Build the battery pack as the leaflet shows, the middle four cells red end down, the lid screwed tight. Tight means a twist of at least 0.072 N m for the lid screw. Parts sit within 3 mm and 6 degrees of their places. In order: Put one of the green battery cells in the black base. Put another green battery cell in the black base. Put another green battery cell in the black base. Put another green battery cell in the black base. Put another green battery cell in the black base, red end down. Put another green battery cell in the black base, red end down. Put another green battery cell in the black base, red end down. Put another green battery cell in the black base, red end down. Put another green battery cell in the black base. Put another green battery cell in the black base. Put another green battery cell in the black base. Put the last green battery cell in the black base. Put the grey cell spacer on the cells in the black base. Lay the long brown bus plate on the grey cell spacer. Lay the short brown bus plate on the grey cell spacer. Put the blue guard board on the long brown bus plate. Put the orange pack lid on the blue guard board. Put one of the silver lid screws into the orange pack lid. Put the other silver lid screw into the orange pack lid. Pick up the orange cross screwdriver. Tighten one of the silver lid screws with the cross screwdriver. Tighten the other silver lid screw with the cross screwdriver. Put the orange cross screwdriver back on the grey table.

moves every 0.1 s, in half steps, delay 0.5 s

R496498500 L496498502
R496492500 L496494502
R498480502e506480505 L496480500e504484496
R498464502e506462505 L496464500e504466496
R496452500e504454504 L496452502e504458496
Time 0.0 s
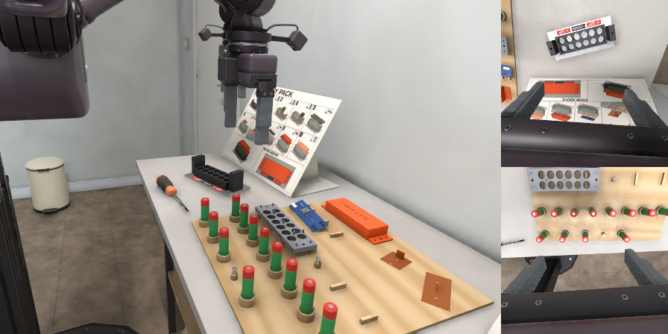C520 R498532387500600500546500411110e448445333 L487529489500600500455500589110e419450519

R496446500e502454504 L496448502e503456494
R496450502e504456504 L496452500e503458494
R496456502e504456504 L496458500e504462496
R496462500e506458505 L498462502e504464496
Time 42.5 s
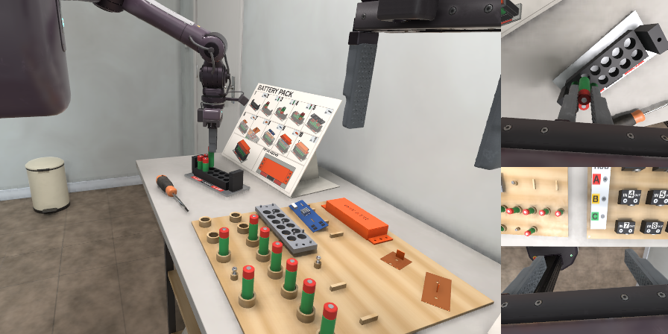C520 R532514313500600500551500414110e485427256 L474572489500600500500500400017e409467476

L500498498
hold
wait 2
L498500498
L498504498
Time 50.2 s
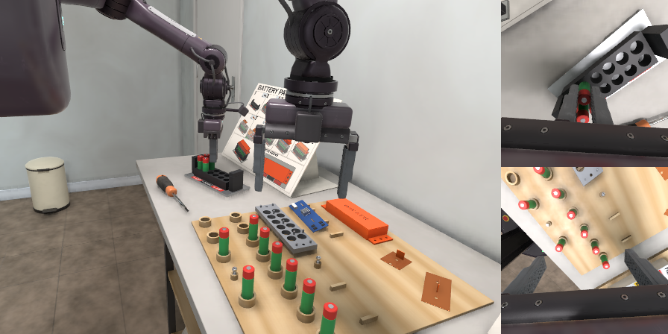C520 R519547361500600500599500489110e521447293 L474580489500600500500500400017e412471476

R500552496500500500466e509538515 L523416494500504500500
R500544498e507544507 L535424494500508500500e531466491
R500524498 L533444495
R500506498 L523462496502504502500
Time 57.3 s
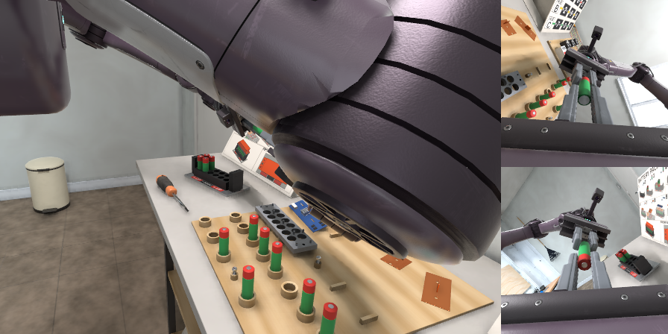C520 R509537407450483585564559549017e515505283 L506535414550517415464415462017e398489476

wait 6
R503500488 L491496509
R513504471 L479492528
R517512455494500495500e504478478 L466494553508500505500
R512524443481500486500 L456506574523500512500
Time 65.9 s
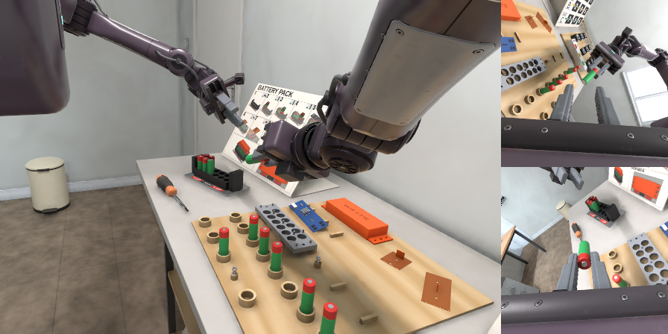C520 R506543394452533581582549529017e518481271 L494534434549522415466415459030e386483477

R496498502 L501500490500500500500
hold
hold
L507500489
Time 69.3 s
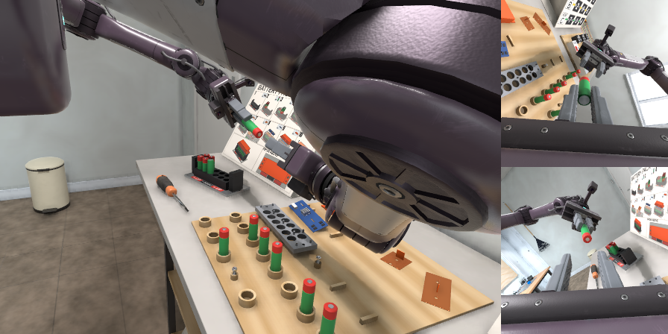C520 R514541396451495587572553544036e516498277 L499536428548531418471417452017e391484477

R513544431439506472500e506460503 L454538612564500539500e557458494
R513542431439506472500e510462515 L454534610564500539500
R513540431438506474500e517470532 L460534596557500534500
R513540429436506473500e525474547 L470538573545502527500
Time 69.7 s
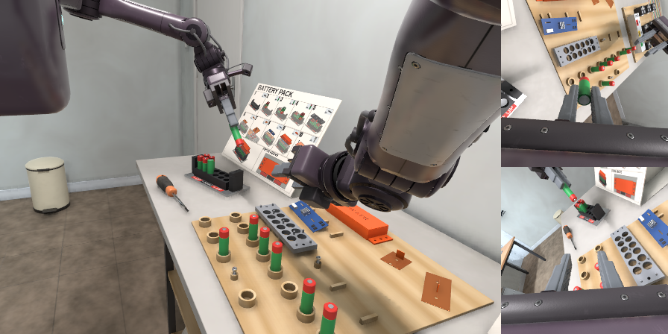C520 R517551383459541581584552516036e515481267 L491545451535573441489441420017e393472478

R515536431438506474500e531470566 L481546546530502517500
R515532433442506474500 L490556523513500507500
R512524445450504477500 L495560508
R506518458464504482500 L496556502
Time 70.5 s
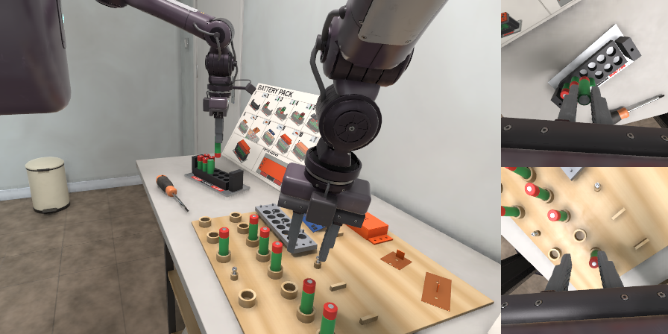C520 R523569353494599514597510476036e520466276 L478565484500600500501500400017e410464476

L498498498
hold
hold
L498502498
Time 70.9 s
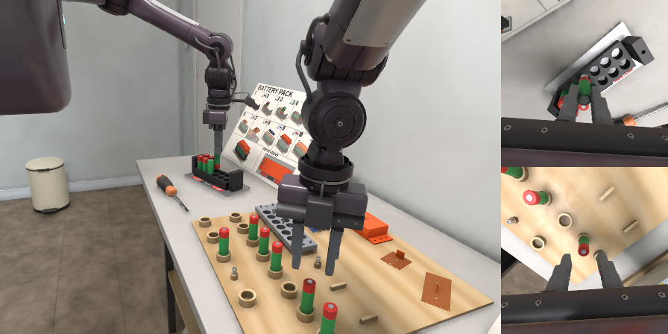C520 R524571348500600500597500474036e523465284 L478572484500600500501500400017e412468476

L498508498
L498510498
L498510498
L498508498
L498508498
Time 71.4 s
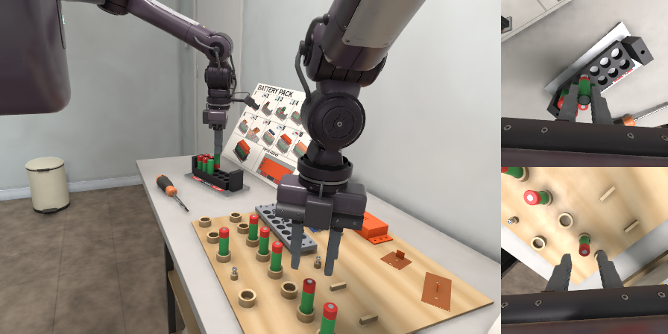C520 R524571349500600500597500474036e523465284 L478572484500600500501500400017e412468476

L500510498
L500510498
L500508498
L498508498
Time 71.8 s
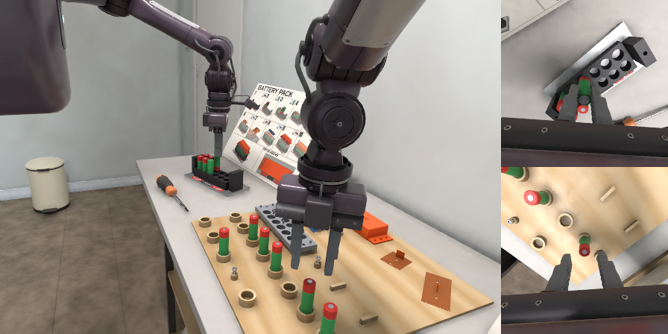C520 R524571349500600500597500474036e523465284 L478574484500600500501500400017e413469476

L498510498
L498510500
L500508500
L500504498
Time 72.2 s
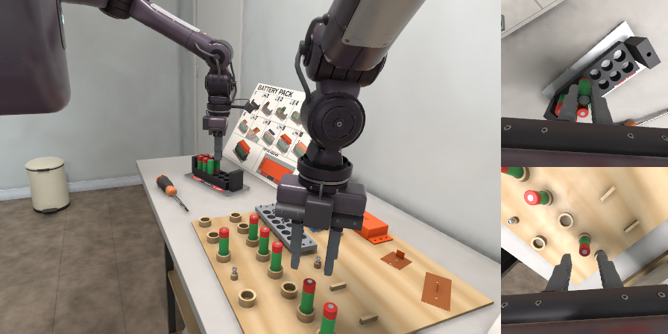C520 R524571349500600500597500474036e523465284 L478576484500600500501500400017e414470476

hold
hold
R498512498 L498500498500500500510
R498524498 L498498498500500500506
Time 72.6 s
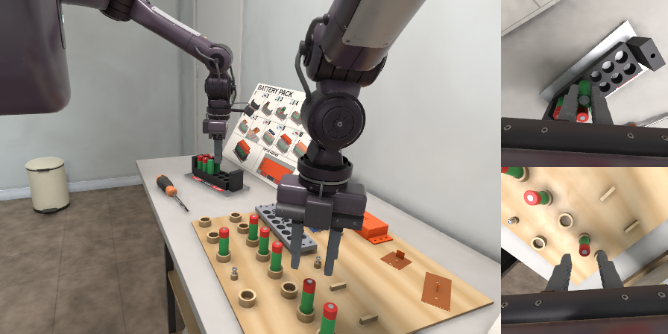C520 R524571349500600500597500474036e523465284 L478579484500600500501500400017e414471475

R498532498
R498534496e503532506
R498530496e502532502
R498524496
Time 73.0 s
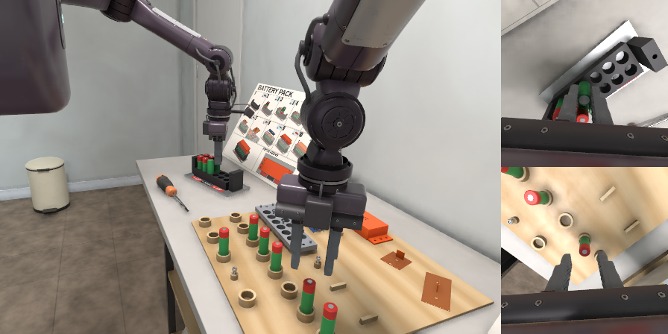C520 R524571349500600500597500474036e523465284 L478580484500600500501500400017e415472475

R498514498
hold
L498500500
R498498500500500500464
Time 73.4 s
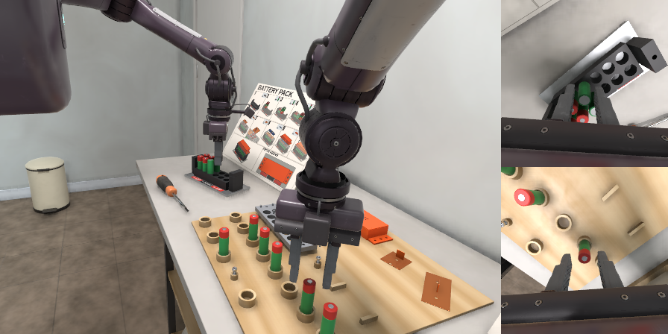C520 R524578349500600500597500474036e524469285 L478580484500600500501500400025e415472475

hold
hold
hold
hold
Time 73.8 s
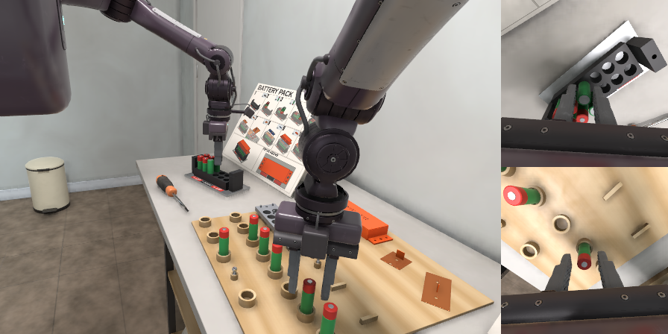C520 R524581348500600500597500474036e524472286 L478580484500600500501500400023e414472475

hold
hold
hold
hold
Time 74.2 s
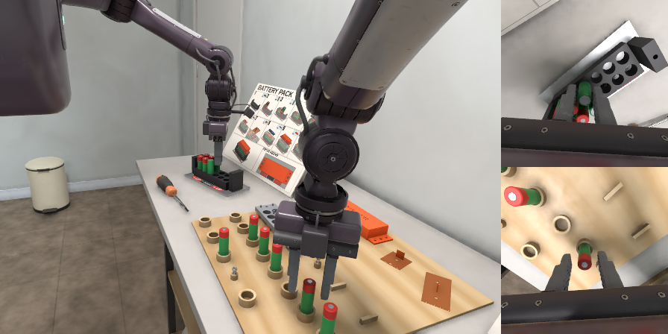C520 R524581348500600500597500474036e524472286 L478580484500600500501500400023e415472475

hold
R498478498 L498476498
R498452498 L500450496500500500507
R498420498 L504430482494500495500
R496402502502500500500e492458481 L505422466485500490500
R490406519513500507500e487464471 L514430445466500480500
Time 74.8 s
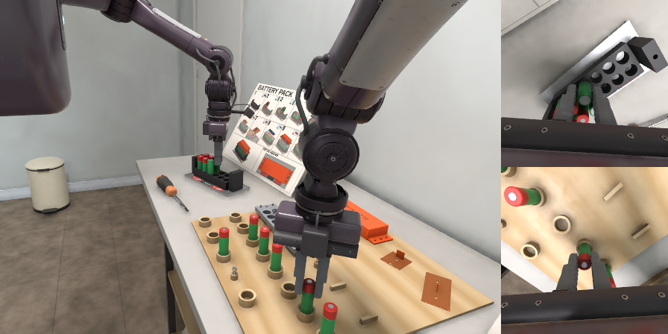C520 R524581348500600500597500474017e524472286 L478580484500600500501500400023e415472475

R484424541526500517500 L522444426449500471500
R480450560540500526500 L527448418441500466500e449516505
R478470574551500531500 L529444413441500464500e451514503
R478480578557500534500 L529444411441500464500
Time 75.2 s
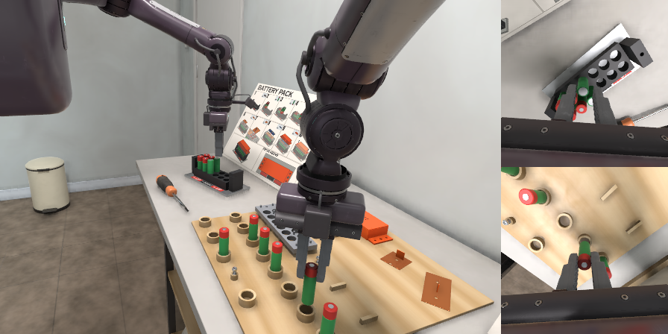C520 R524571348500600500597500474017e523468282 L479571483501600498501498400023e411468476

R478478578559502536500 L527440410439500464500
R478476580561502536500 L525438412439500464500
R476476580561500534500 L525440416441500464500
R476474578559500534500 L524444422441500464500
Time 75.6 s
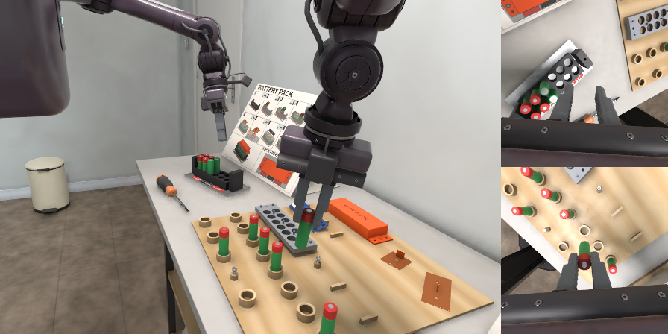C520 R521555357489598519596516476017e519464274 L483557468520592465497465406030e399468478

R478472576559502534500 L521452430447500468500
R480472574559502534500e509560531 L520468440464500478500
R481472570559502534500e509572545 L522482444479500488500
R481472566557502534500 L526494444
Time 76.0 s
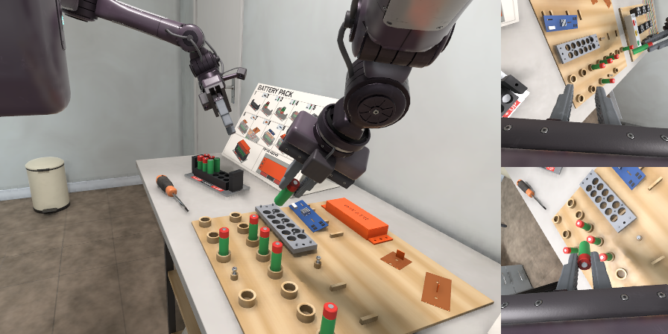C520 R517550375466575557587548489017e516472267 L489544449540560431483431430030e389474478

R482476560553502532500 L528502445496498498500
R485482545540502524500 L525504450
R489488529526502517500 L518506460
R493492513515500510500 L510502477
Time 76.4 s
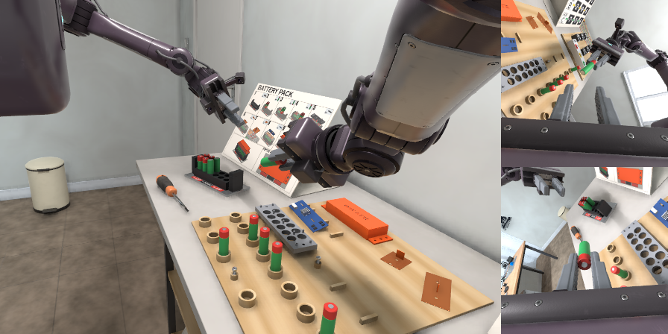C520 R512543392452533581573567515017e517483270 L494534434549522416467415458030e386483477

hold
L498500498
hold
hold
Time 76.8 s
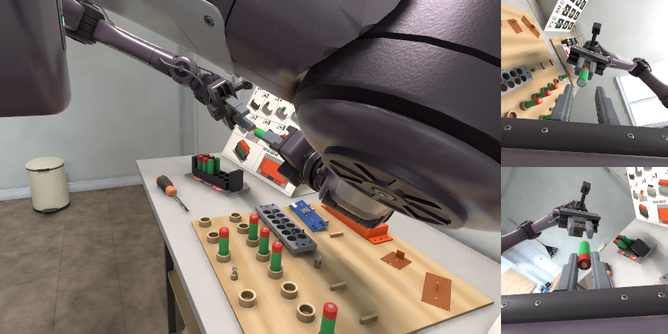C520 R510538405450490586557571542017e516501281 L500534423550517415465414462030e391487476

hold
L507500487
L517502474
L519502470
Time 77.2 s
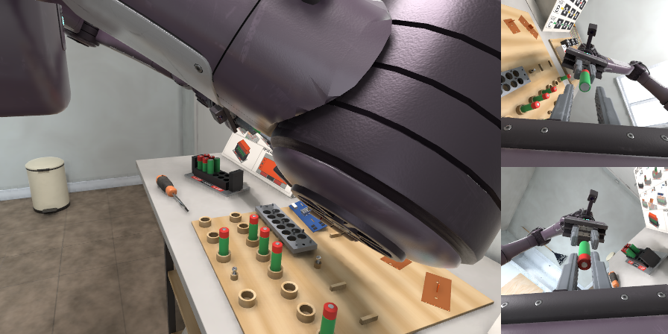C520 R509537407450483585555570546017e515505283 L502535420550517415465414462030e392488476

L517502474
L510500485
hold
L498498498
L498498498502500500470
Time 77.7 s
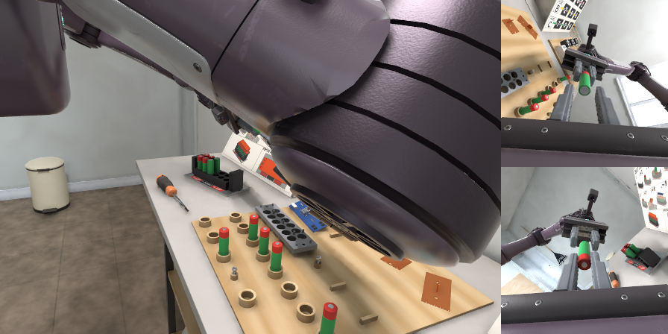C520 R509537407450483585555570546017e515505283 L504535417550517415465414462030e394489476

L498498498
hold
hold
hold
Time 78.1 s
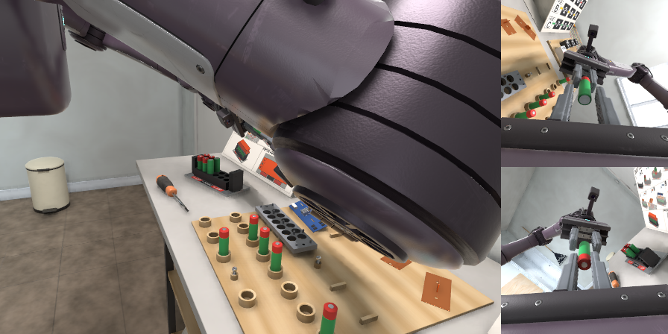C520 R509537407450483585555570546017e515505283 L506536414550517415465414462030e397490476

hold
hold
hold
R498498498500500500519
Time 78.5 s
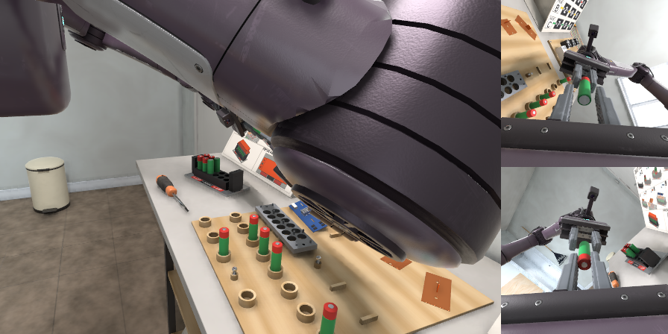C520 R509537407450483585555570546017e515505283 L506535414550518415465415462030e397490476

hold
hold
hold
hold
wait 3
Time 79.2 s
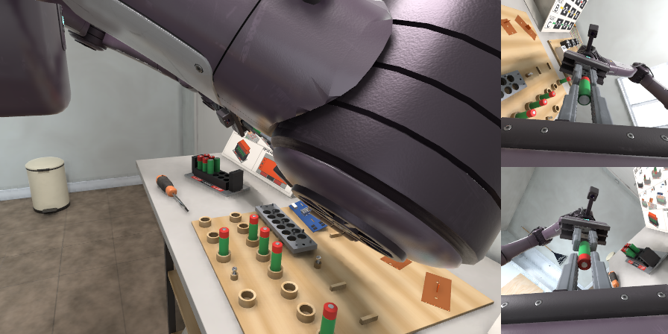C520 R509537407450483585554570546017e515505283 L506535414550518415465415462017e397490476

R503502488 L491496509
R515504471 L479492530
R523512452492502495500 L467496551508500503500
R525524436479502490500 L459506570521500512500e475454507
R524532428466502482500 L457520582538500524500
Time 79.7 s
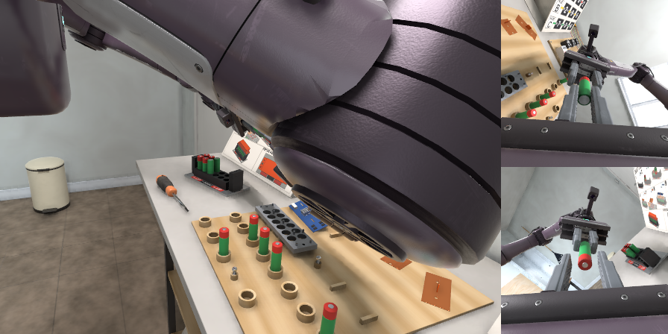C520 R509537407450483585554570546036e515505283 L506536414550518415465415461017e397490476

R520540426450502475500 L461534586553500532500
R520546426443504470500 L459542586561502536500
R520548422441504470500 L458542590562502539500
R518546419439504470500e493438471 L456540592562502539500
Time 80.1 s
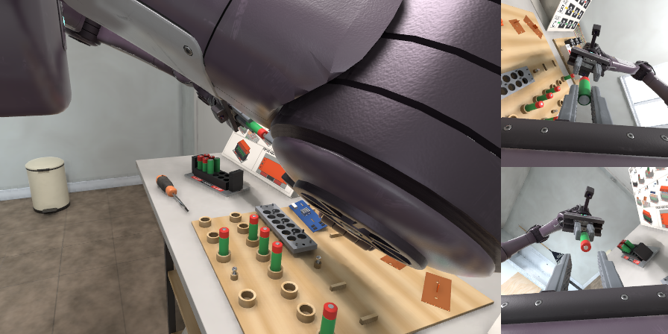C520 R513540399451488586556571542036e514503279 L502535423550523416467416457017e393487476

R519544417439504470500e496446481 L456540594564500541500
R519544417439502470500 L454538594564500541500
R521544416439502470500 L454536594564500539500
R521542414439504470500 L461536582557502534500
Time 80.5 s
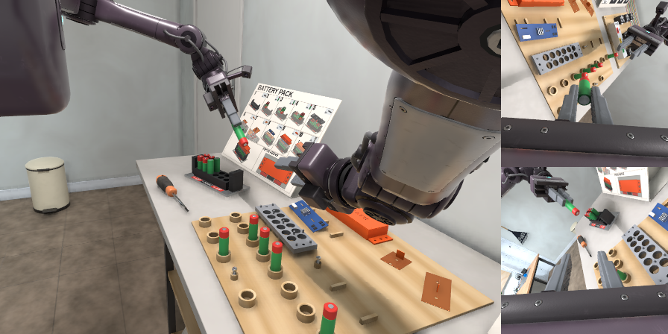C520 R518549383455529584570570513036e514486267 L493543442540563434485433427017e391475478

R521538412439504470500 L469536563545502527500e557486492
R521536414439504472500 L480544540528500517500e547500493
R521532418443504472500 L490556521513500507500e533514495
R517526433450502475500 L493562507e524522497
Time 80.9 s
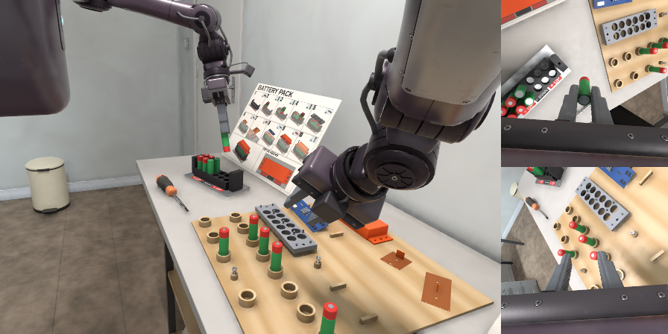C520 R522559365469572562584551482036e512475261 L484552463516594472499471404017e399467478

R513518451464502482500 L496554502
R507508471479502488500 L498536500
R501504488490500495500 L498514498
hold
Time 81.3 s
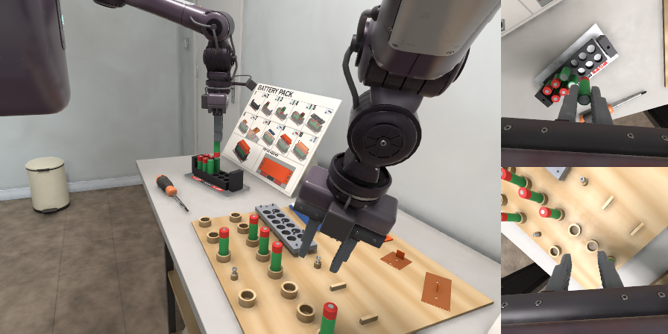C520 R527567346488597523591520463036e514470263 L479561475500600499501499400017e409465476

hold
hold
R498498500 L498502500
L498506500
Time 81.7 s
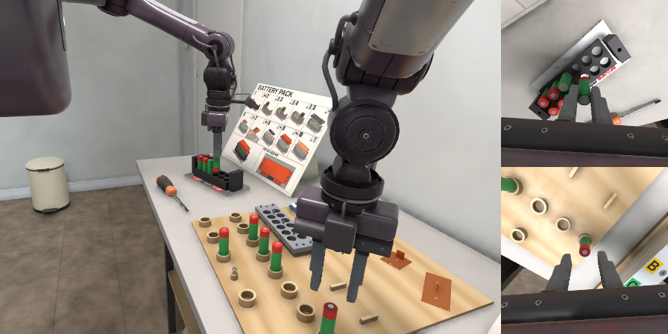C520 R529571336500600501591500459036e518469270 L478572476500600500500500400017e412469476

L498510498
L498510498
L496508500
L498508500
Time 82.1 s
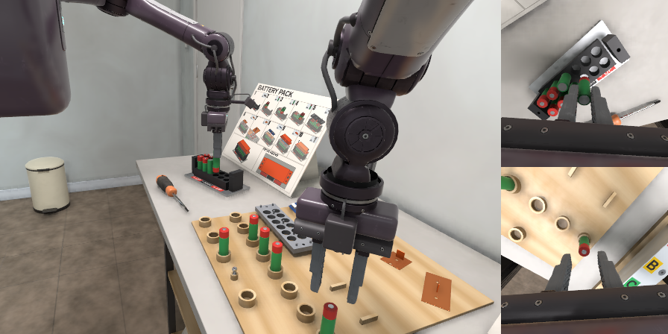C520 R529571336500600500591500459036e518469271 L478571476500600500500500400017e412469476

L498510500
L498510498
L498510498
L498510498
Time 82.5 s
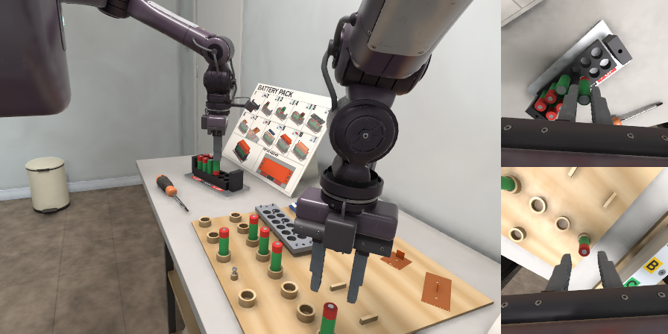C520 R529571336500600500591500459036e518469271 L479574476500600500500500400017e413470476

L498508498
L498508500
L498510500
L498508498
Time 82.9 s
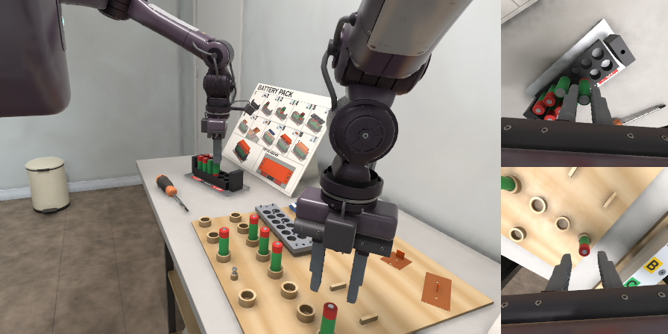C520 R529571336500600500591500459036e518469271 L478576476500600500500500400017e413471476

hold
hold
R498512498 L498498500500500498510
R498524498 L498498500500500500506
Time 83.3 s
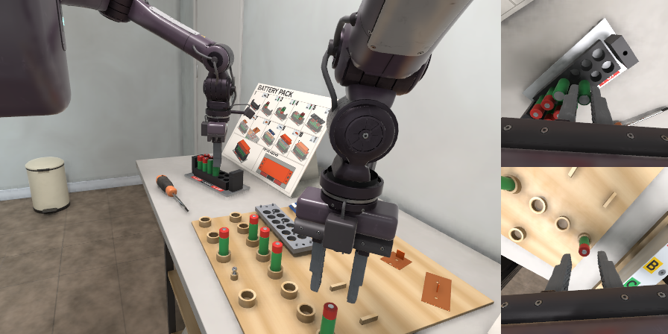C520 R529571336500600500591500459036e518469271 L478579476500600500500500400017e414472476

R496532498
R498532498
R498530498e509506515
R496524498
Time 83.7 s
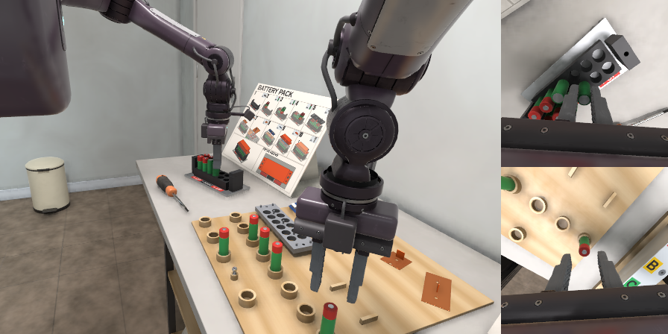C520 R529571337500600500591500459036e518469271 L478580476500600500500500400017e414473475

R498514500
hold
hold
R498498498500500500464
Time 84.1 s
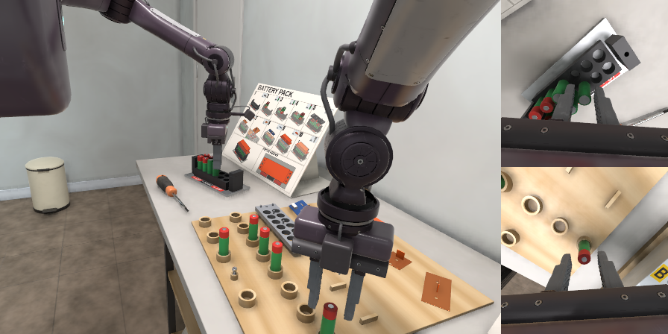C520 R529578336500600500591500459036e519472273 L478580476500600500500500400026e414473475

hold
R498498500
hold
hold
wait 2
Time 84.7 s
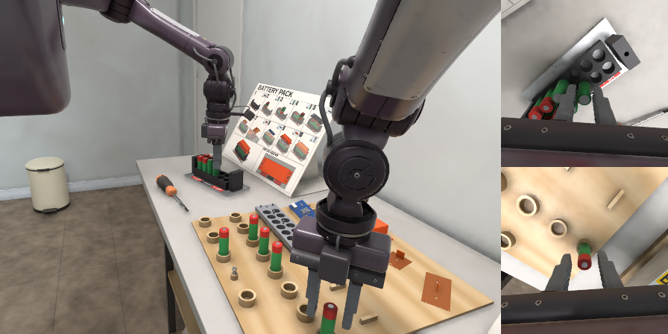C520 R529581336500600500591500459036e520472274 L478580476500600500500500400023e414473475

hold
R498476498 L498476498
R498450498 L498452496498500498507
R498422500 L503432486492498495500
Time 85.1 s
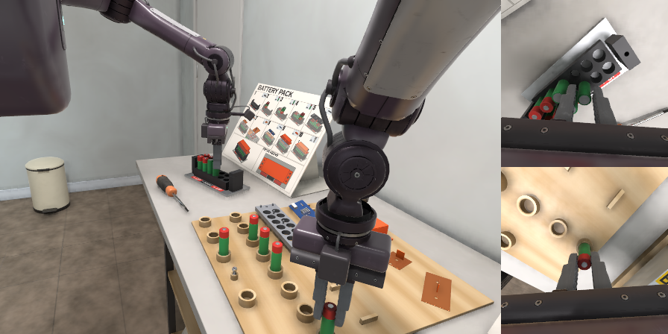C520 R529581336500600500591500459017e520472274 L478580476500600500500500400023e414473475

R496402504502500500500 L507422471485498490500
R490406523513500507500 L515430453468500481500
R481424546526500517500e486480480 L520444440451500471500
R474450572540500526500 L525448432441500466500
R470470591551500533500 L530446429439500464500
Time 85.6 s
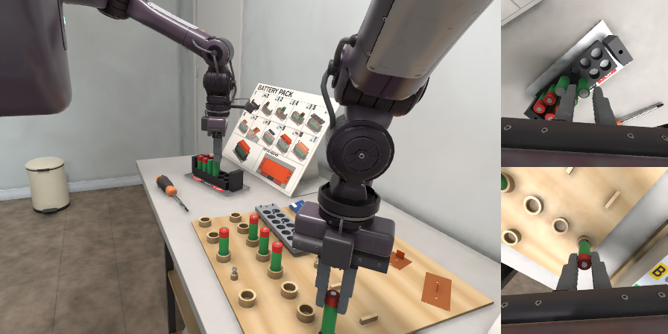C520 R529574336500600500591500459017e519471272 L479573475501600499500499400023e412470476

R470478597557500534500 L530444427441500464500
R470478595561502534500 L528442426441500464500
R470476595561502534500 L526440426439500464500
R470474595559500534500 L524438428439500464500
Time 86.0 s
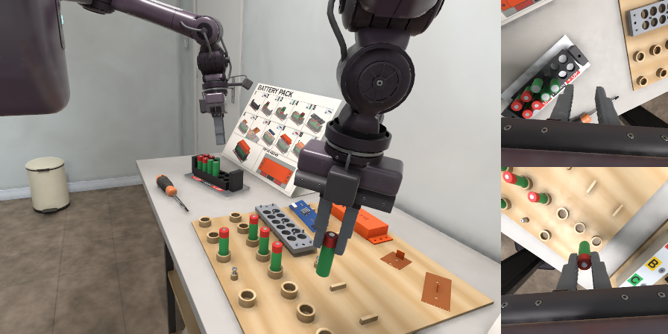C520 R526555344492599514591513460017e515466266 L482558464517594471499471404030e401468478

R470472593559500534500 L523444436441500464500
R470472593561502536500e517546532 L522454444447500466500
R472472592561502536500 L519468448462500476500
R473470586559500534500 L521480448479500488500e512522497
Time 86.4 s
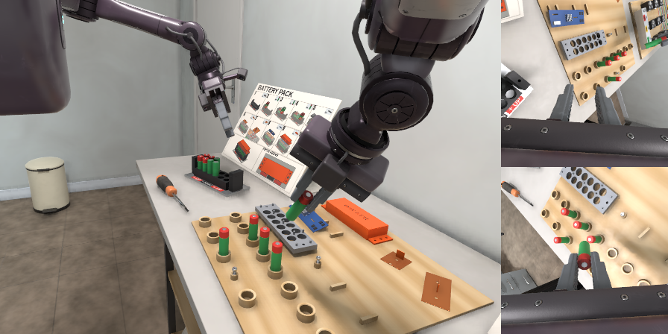C520 R520551365469579553582550474017e513470262 L489546449538566435486434426030e390473478

R473472582557502532500 L526492446e524514500
R476474574553502532500 L528502445e532512501
R482480554542502526500 L525508450e530516499
R486486537526502517500 L520506460
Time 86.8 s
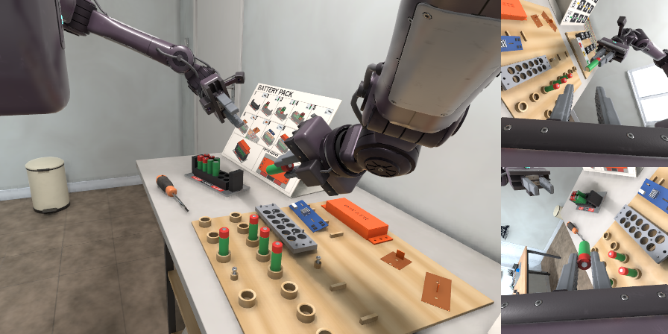C520 R514544386453539579566575502017e515478266 L494535435549524416468416457030e386482477

R492492517513502507500 L508502477
R496498504
L498498498
hold
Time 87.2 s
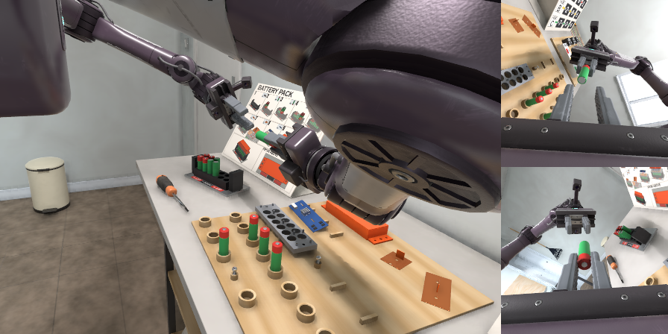C520 R510538403449493586547581535017e517496278 L500534424549518415465415462030e390485477

L500500496
L509502487
L516502478
L521502474500500498500
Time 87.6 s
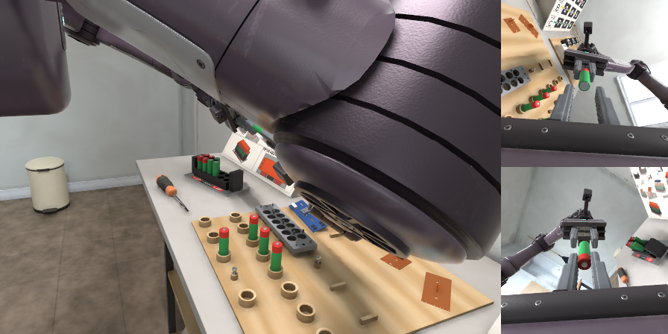C520 R509537407451483585544580541017e515504283 L502535420549518415465415462030e393487476

L519500474
L510500483
hold
hold
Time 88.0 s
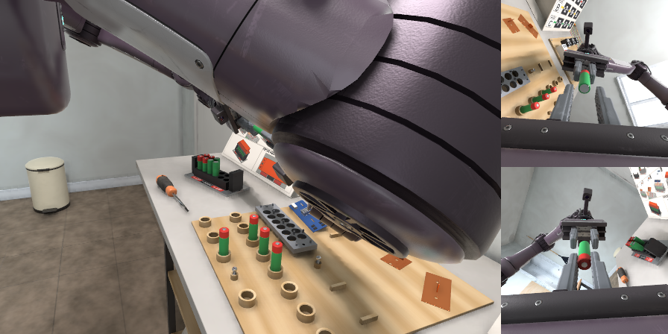C520 R509537407451483585544580541017e515504283 L503535418549518415465414462030e394488476

L496498500498500500470
hold
L500498498
hold
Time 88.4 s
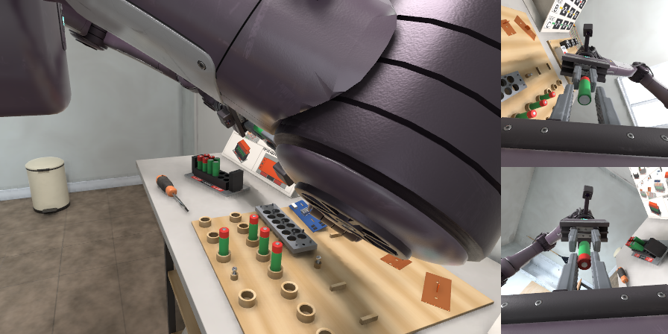C520 R509537407451483585544580541017e515504283 L507536414549517415464415462030e398490476

hold
hold
hold
hold
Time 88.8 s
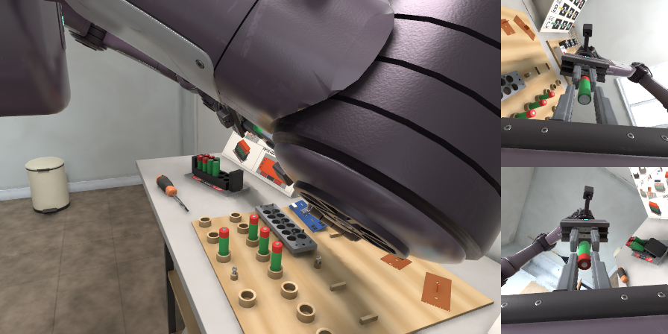C520 R509537407451483585544580541017e515504283 L506536414549516415464414463019e397490476

R496498500502500500519
hold
hold
L498498498
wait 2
R505500486 L491496509
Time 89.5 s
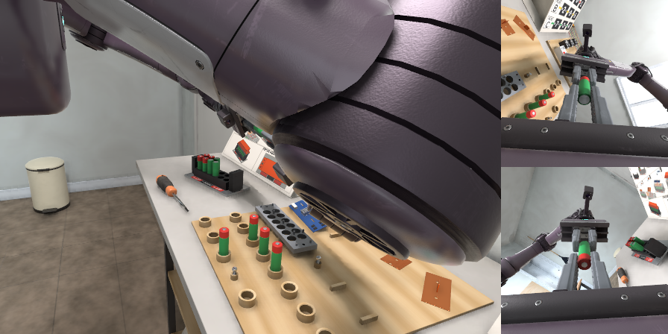C520 R509537407451483585544580541017e515505283 L507536414549517415464414463017e398490476

R517504468 L479492530
R537492450496500500500 L468496553510500505500
R557468438490500501500 L462506573525500515500
R571442435486498501500 L461520584540500524500
